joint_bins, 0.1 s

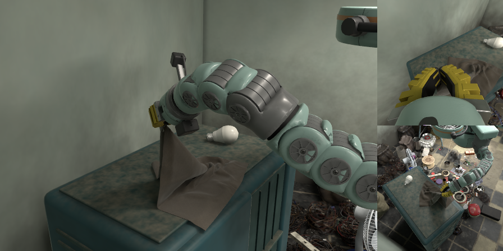R joints -11 31 30 9 -35 -26 -149, 599 -434 203, 1 -85 -53, -100 -2 1, 2. Torso joints 567. Camera 867 180 427, -44 -83 -34, -88 47 0

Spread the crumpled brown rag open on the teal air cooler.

132 126 129 127 140 133 123 14 131
